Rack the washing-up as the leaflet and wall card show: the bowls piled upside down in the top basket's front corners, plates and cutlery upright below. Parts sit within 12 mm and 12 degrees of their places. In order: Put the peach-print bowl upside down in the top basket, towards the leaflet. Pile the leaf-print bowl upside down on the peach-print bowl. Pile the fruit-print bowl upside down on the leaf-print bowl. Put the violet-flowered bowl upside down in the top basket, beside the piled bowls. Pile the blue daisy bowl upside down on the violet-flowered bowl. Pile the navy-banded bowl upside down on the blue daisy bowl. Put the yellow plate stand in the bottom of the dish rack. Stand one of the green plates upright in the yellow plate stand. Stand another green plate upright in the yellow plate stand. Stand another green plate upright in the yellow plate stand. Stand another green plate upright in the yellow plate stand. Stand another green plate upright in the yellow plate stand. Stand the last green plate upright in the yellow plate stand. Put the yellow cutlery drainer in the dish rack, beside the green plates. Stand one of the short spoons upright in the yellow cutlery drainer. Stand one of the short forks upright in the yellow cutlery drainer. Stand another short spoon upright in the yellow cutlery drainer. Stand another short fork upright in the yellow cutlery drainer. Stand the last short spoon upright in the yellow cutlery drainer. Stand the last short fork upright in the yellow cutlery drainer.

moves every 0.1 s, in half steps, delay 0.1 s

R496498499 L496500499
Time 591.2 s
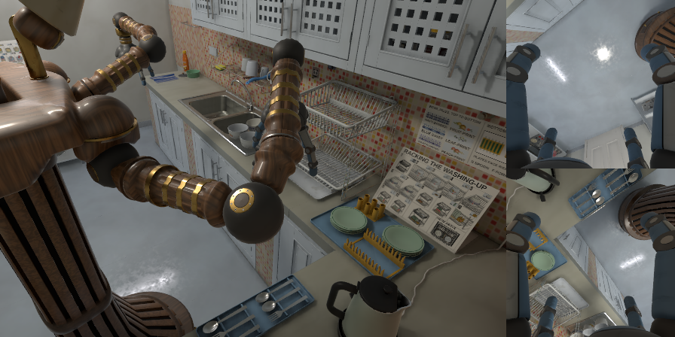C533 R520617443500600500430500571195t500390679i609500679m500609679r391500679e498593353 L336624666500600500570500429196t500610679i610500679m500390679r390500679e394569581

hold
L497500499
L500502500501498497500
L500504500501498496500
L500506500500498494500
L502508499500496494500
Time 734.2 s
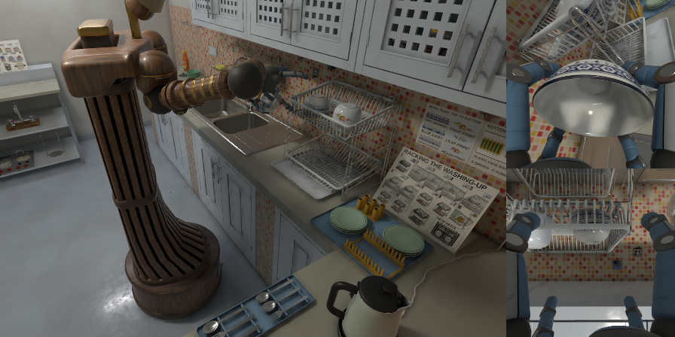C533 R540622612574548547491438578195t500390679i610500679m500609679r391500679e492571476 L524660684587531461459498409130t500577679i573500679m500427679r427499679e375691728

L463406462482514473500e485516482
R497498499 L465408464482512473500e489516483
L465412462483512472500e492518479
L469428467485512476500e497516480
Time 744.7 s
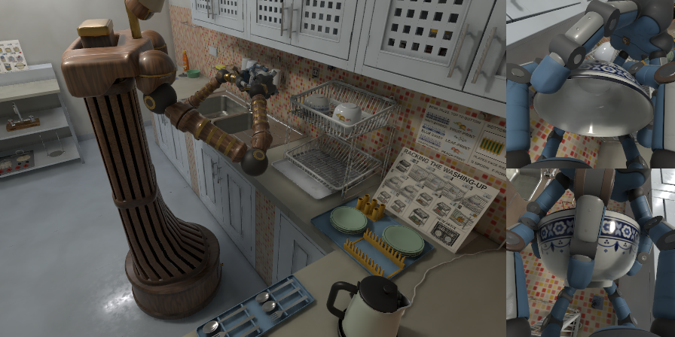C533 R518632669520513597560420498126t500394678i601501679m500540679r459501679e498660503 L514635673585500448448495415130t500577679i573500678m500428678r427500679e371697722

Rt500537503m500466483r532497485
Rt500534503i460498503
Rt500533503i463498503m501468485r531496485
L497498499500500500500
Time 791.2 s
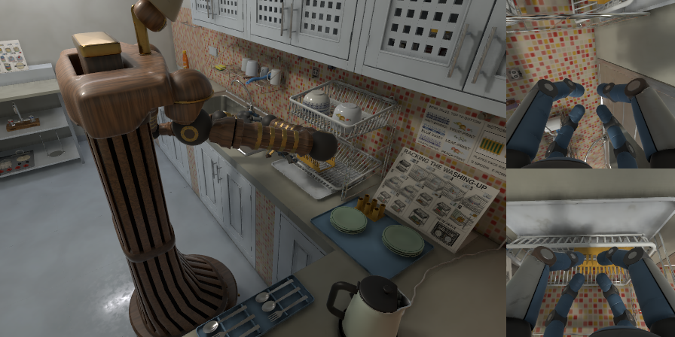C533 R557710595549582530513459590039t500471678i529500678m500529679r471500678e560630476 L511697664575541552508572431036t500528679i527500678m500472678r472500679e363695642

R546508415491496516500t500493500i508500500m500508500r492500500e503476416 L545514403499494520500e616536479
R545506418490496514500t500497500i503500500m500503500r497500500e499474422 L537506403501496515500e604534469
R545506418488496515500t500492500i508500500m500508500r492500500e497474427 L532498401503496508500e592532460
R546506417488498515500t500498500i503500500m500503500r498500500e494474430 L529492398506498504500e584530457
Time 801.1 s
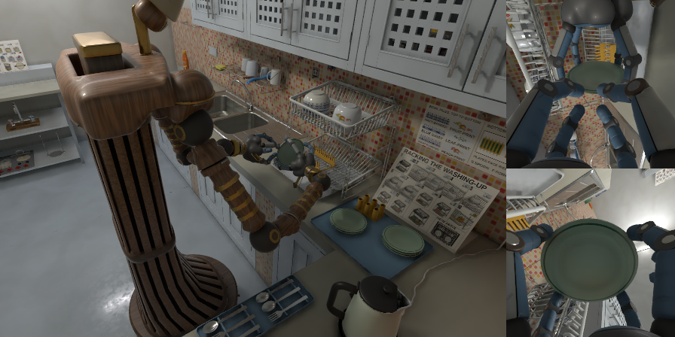C533 R546698589462500593469406487153t500411679i586500679m500584679r414499679e508698442 L522685576579531553514575435036t500528679i527500678m500473678r472500679e407713608

R496498501
hold
hold
L516506515501500497500
L535514532
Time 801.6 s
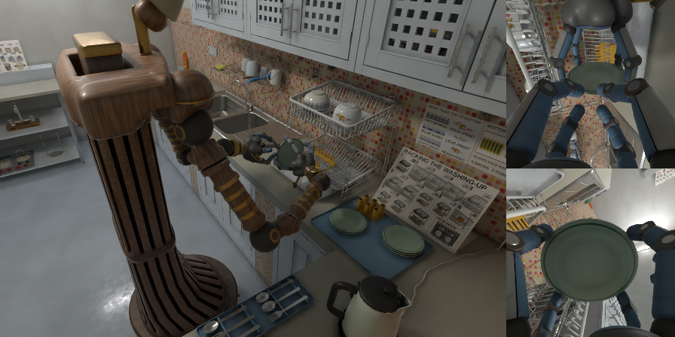C533 R546698589462500593469406487153t500411679i586499679m500584679r414499679e508698442 L524685577579530553515575435036t500528679i527500678m500473678r472500679e407713609

L539518537
L533516533
L518508519
hold
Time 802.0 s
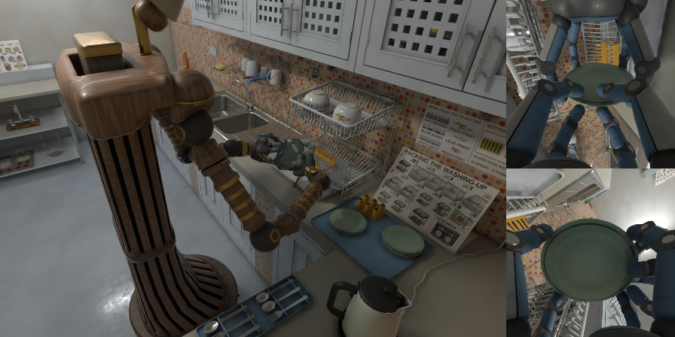C533 R546698589462500593469406487153t500411679i586499679m500584679r414499679e508698442 L532689584579530553515575435036t500528679i527500678m500473678r472500679e407712611

hold
Lt500497500i499500501m500502501r502500501
L498500501t500495500i496500501m500504501r504500501
Lt500495500m500505500r505500500
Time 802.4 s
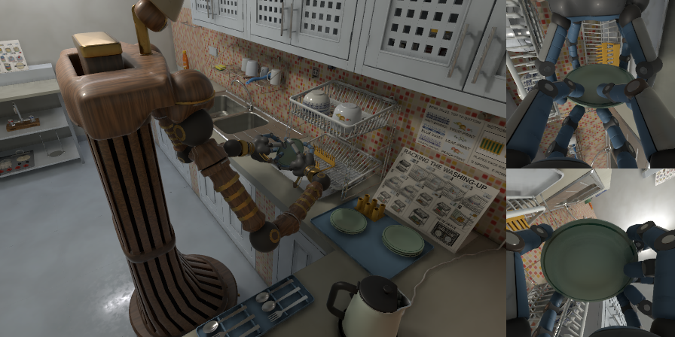C533 R546698589462500593469406487153t500411679i586499679m500584679r414499679e508698442 L531689584579530553515575435032t500526679i527500679m500474679r473500679e407712612

Lt500495500i494500500m500506500r506500500
Lt500495500i494500499m500506499r506500499
Lt500495500i494500500m500506500r506500500
Lt500495500i494500500m500506500r506500500
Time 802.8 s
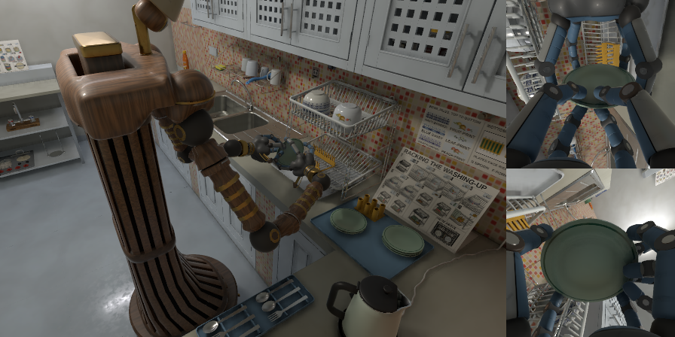C533 R546698589462500593469406487153t500411679i586499679m500584679r414499679e508698442 L532689584580530553515575435020t500519679i520500679m500480679r480500679e407712612

Lt500495500i495500500m500501500r505500500
Lt500495499i494500499r506500499
Lt500494500i494500499m500499499r506500499
Lt500495500i494500500r501500499
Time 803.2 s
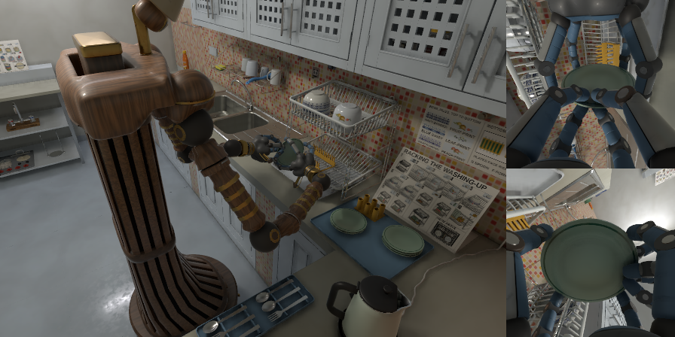C533 R546698589462500593469406487153t500411679i586499679m500584679r414499679e508698442 L532689584579530553515575435014t500514679i514500679m500481679r484499680e407712612

Lt500501500i495500500
Lt500498499i498500499m500503499r504501498
Lt500492496i491500494m501511495r513501494
L498498501t500486493i484500489m501518490r521501489
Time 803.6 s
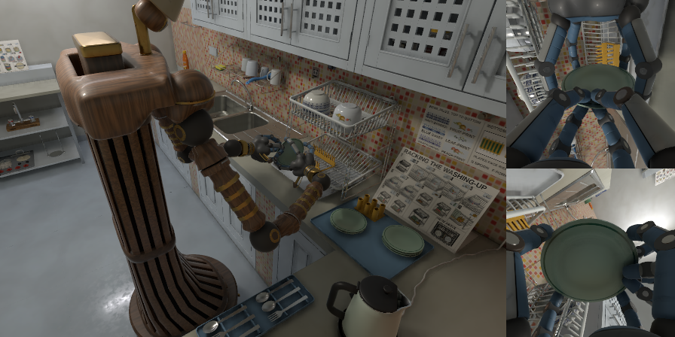C533 R546698589462500593469406487153t500411679i586499679m500584679r414499679e508698442 L532689584580530553515575435011t500512679i512500679m499482679r485499679e407712612

Lt500484490i478500485m501522487r525501485
Lm501520488r523502486
L496496499m502518489
Lm503517489r522503486
L496496501
Rt500515500i474499500m501474499 L494498502
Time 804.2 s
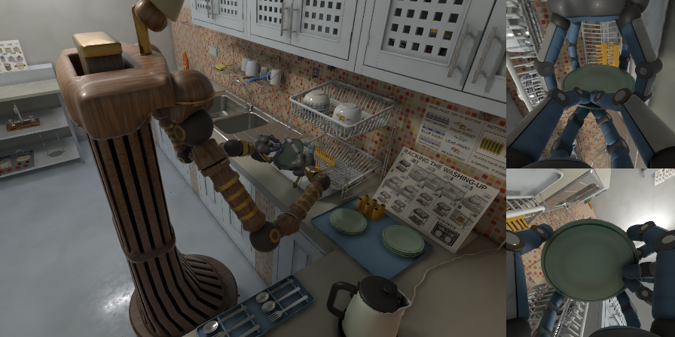C533 R546698589462500592469406487153t500412679i586500679m500584679r414499679e508698442 L532689584580530553515575435006t500511678i510499678m498485677r487498679e407712612

hold
Li480501487m504517490r522504486
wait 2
R497500499t500508501i486500501m500487501r513501501
Rt500500501i500500501m500500501r500500501 Li480501487m505516490r522504486
R497500499t500499500i501500500m500501500r499500500 L496496501
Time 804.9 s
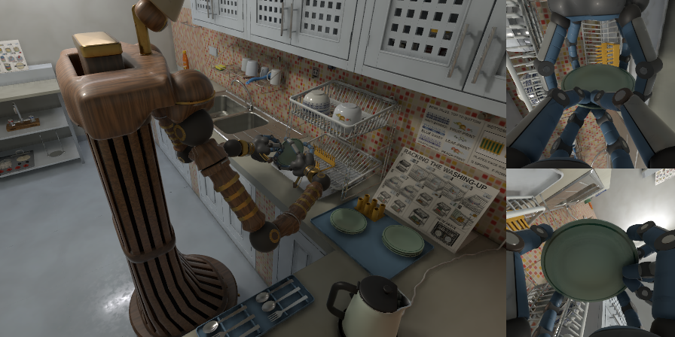C533 R546698589462500593469406487154t500411679i587500679m500585679r413500679e507698442 L531689584580530553515575435006t500511678i510500678m498485677r487498679e407712612

R500500494t500498500i501500500m500501500r499500500
R511498466t500498500i502499500m500501500r499500500e504492482
R526498437497500499500t500497500i502499500m501501500r498500500e502486463
R536494423486508503500t500493500i508500500m500509500r492500500e502474442 Lt500485491i481501488m506516491r522506486
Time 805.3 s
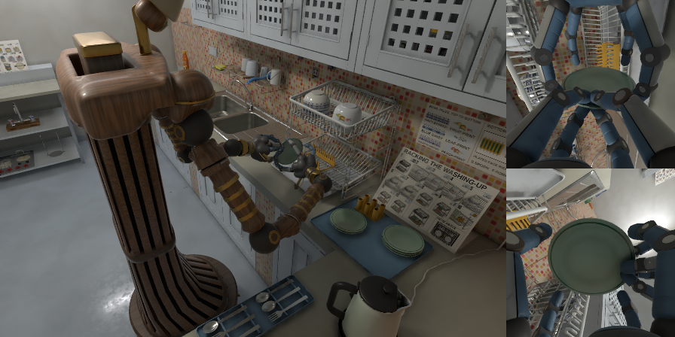C533 R550698582463501593469406488159t500409679i589499679m500587679r411500679e507697437 L531689584580530553515575435006t500511678i510500678m499485677r487498678e407712612

R539492420474514505500t500491500i511500500m500513500r489500500e505458421
R540490417468518505500i509501500m500511500e511444413
R540492422469518507500e515436414 L496498508
R540496424469518507500 L494500547500494500500
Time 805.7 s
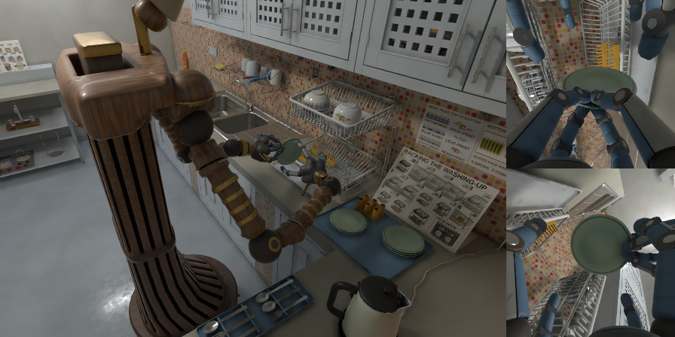C533 R559697563475519595474404513180t500400679i599500679m500599679r401500679e508686418 L531689584580530553515575435006t500511678i511500678m499486677r487498678e407711612

R544498427466518506500 L491504586500490500500
R541498432466518506500e527416435 L490504606499488498500e475482554
R539500437468518505500e531412444 L491500610499486498500e477482547
R539502439467516503500e532410454 L496500606500486500500m506515491r522507486e481486535
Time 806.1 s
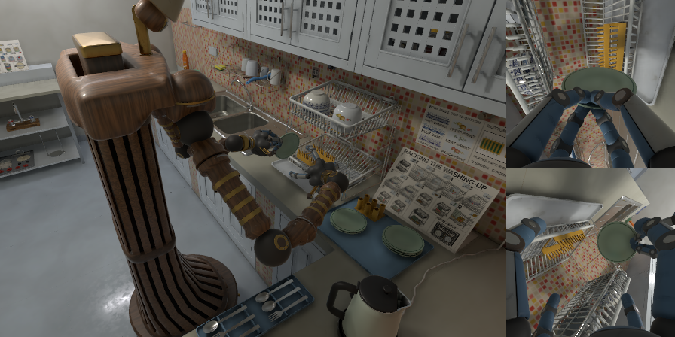C533 R570699548487542590483410540180t500399679i599500679m500600679r400500679e513668403 L530690606575529560521575437006t500511678i511500678m499486677r487498678e401708623

R539504439467514503500e536408464 L498502594500486500500e485490524
R540510441465514504500 L498500558
R538514446465514502500 L497498520500496500500
R538518452465512502500 Lm506514491r521508486
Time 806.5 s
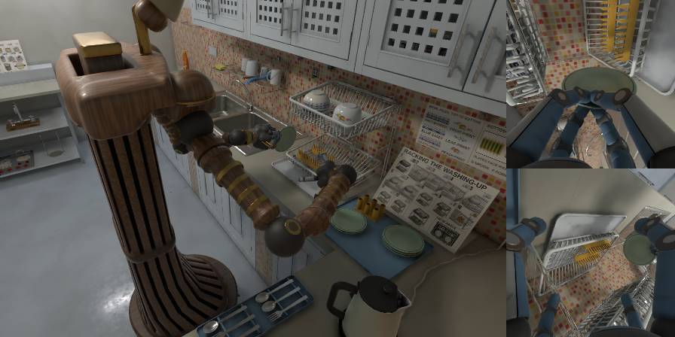C533 R579702534495564577492423563180t500399679i599500679m500600679r400500679e520648396 L530690620571530564525575438006t500511678i511500678m499486677r487498678e398707627

R537522457463510503500e550414508
R537524461462510501500e557414522
R535524468462510501500e556422531
R534526471462510501500e555430540
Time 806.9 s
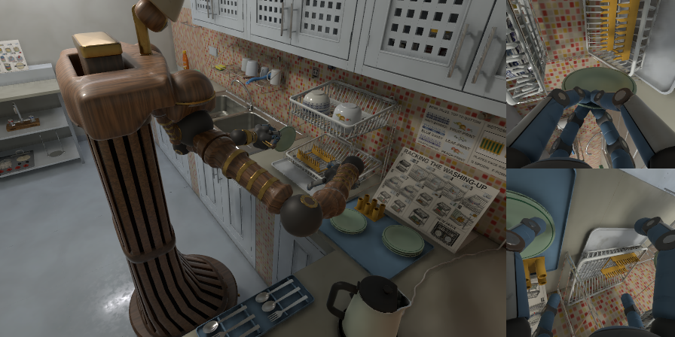C533 R589708524499582557499443582180t500399679i599500679m500600679r400500679e531630400 L530690620570530565525575438006t500511678i511500678m499486677r487498678e399707627

R531526474462508501500e557436552
R533528475462508501500 Lt501484490i481500487m507513492r521509487
R534532477462508501500
R535532479462508501500
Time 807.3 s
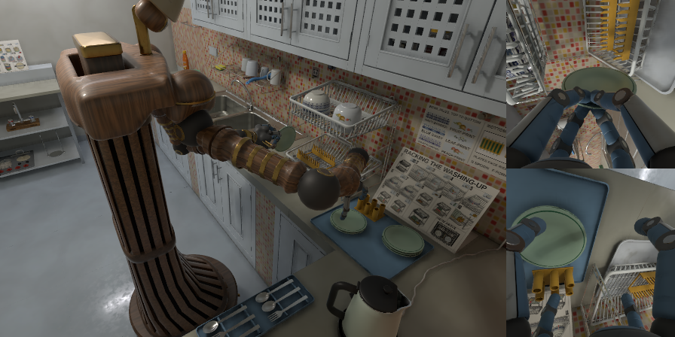C533 R597716517500595532506468595180t500399679i599500679m500600679r400500679e542619411 L530690620570530565525575438006t500511678i511500678m499486677r488498678e399707627

R535532479460508502500
R535530479460506502500
R533526480464506500500e544480586
R517516488477504500500 Lt501484490r520510487e501498502
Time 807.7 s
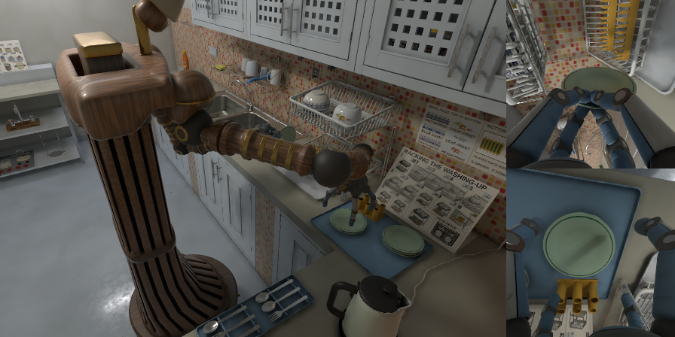C533 R605723511499600504512496599180t500399679i599500679m500600679r400500679e552613428 L530690620570530565525575438006t500511678i511500678m499486677r488498678e399708626

hold
hold
Lt501484490i481499488m507512493r520511487
R498498501
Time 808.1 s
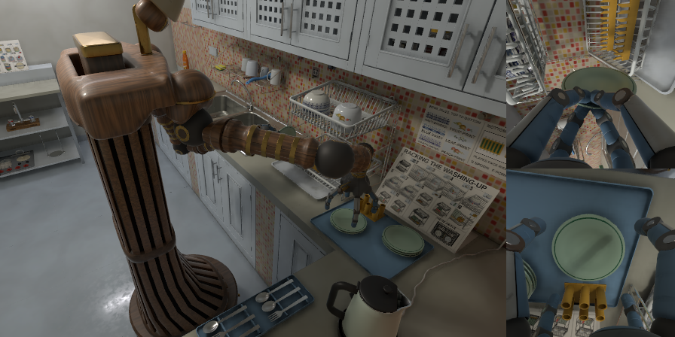C533 R606724510499600500512500599180t500399679i599500679m500600679r400500679e553612430 L530690619570530565525575438006t500511678i511500678m499486677r488498678e399707627

hold
hold
hold
L496498501
Lt501484490m508512493
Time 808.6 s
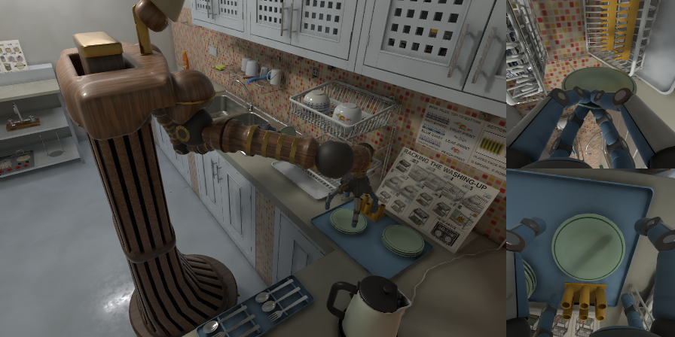C533 R606724511499600500512500599180t500399679i599500679m500600679r400500679e553612430 L530690620570530565525575438006t500511678i511500678m499486677r488498678e399707627

Lt501484490
Lt501484490
R497510499 L515500512499502498500t501483489
R497534497499500498500 L543502529497502499500t501483489
R497552497 L563504543497502499500t501483489e536490510
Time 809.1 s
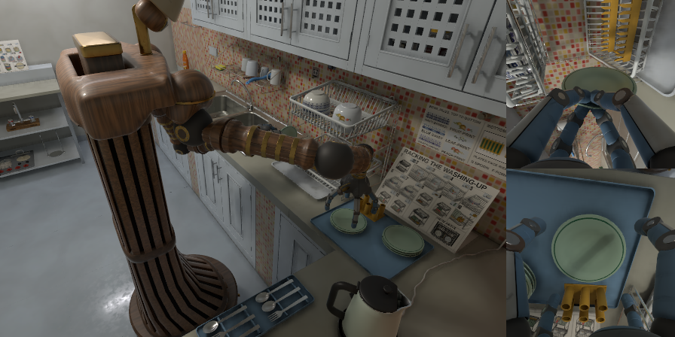C533 R606728510500600500512500599180t500399679i599500679m500600679r400500679e553614431 L535690623571530564525574438006t500511678i511500678m500485677r488498678e401706626

R499556498 L571506549497504497500t501484490m508511493e538482522
R499546498 L572504551497504497500t501484490r519511488e539478526
R496530499 L571502549497506497500t501483490e543474529
R496516499t500506500i496500500m500496500r504500500 L566504546497506497500t501483489e540474528
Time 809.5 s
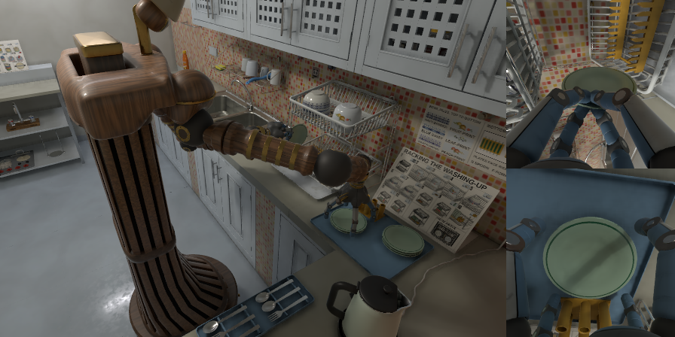C533 R606738510500600500512500599180t500399679i599500679m500600679r400500679e553621433 L552692633572531562525572435006t500511678i511500678m500485677r488498678e410702631

L559506545497504497500t502483489e535474526
Rm500496500 L550514537t502483489e528478519
Ri496500500m500496500r504500500 L538524533t502483489e519486512
R497498499t500501500m500496500r504500500 L526532525t502483489e508494505
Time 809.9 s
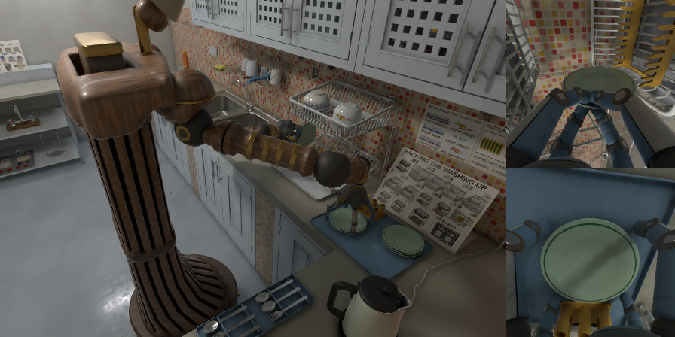C533 R606739510500600500512500599170t500406679i595500679m500595679r405500679e553621433 L564696642573531560524571434006t500511678i511500678m500485677r488498678e417698635

R496496499i496500500m500496500 L514532516t502483489e503498501
R496496499t500502500i496500500m500496500r504500500 L507530508499502498500t502483489e499502498
Rt500503500m500496500r504500500 L503530501t502483489e498506494
Ri496500500m500496500r504500500 L497528499t502483489e498506494
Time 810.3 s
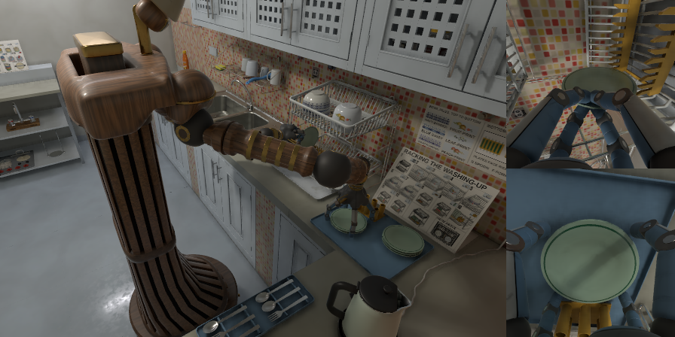C533 R606739510500600500512500599163t500408680i591500679m500590679r409500679e553621432 L567703644574531560524570433006t500511678i511500678m500485677r488498678e416699634

R498498501t500503500i496500500m500496500r504500500 L497526499t502483489
Rt500503500i496500500m500496500r504500500 L497520499t502483489
Rt500503500i496500500m500495500r504500500 L498508494t502483489
Rt500503500i501500500m500501500r499500500 L500500494t502483489
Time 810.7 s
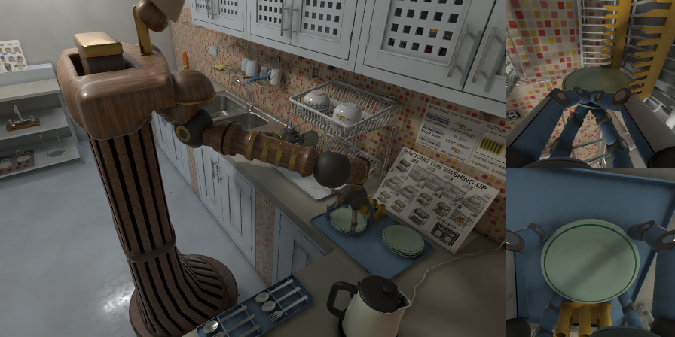C533 R606739510500600500512500599157t500411679i588500679m500587679r412500679e553621432 L567708643574531560524570433006t500511678i511500678m500485677r487498678e416700633

Ri496500500m500496500r504500500 L502498495t502483489
Rt500508500i486500501m500486501r514500501 L501500496t502483489
Rt500514500i476500500m500475500r525500500 L499502498t502483489
Rt500516500i474500500m500473500r527500500 Lt502483489
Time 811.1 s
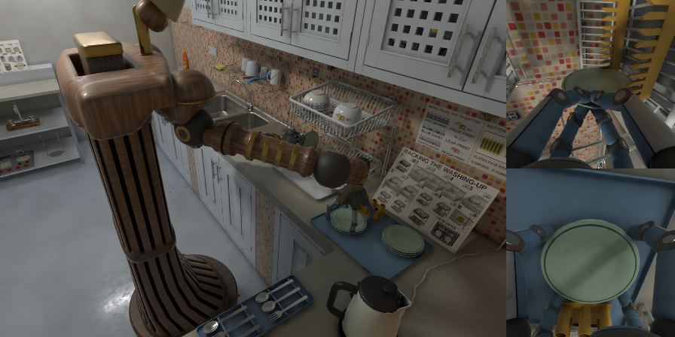C533 R606739510500600500512500599154t500413679i586500679m500586679r413500679e553621432 L568709642574531560524571433006t500511678i511500678m500485677r487498678e417700632

Lt502483489
Lt502483489
Lt502483489
Rm500476500 Lt502483489r518512488
